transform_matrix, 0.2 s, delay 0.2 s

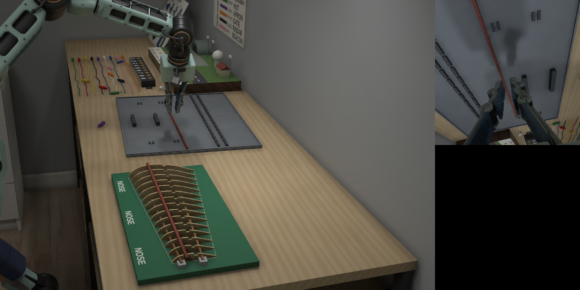R 590 297 943, 0 38 -92, -100 2 1, 14. Base. Camera 253 -1248 1537, 27 87 -42, 96 -29 3
matrix: -0.025 -1.000 0.004 0.590 -0.924 0.025 0.381 0.297 -0.381 0.006 -0.925 0.943; gripper: 0.014
base: 0.000 0.000 0.000

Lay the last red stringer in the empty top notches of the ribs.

matrix: -0.030 -0.999 0.015 0.608 -0.924 0.034 0.382 0.361 -0.382 -0.002 -0.924 0.917
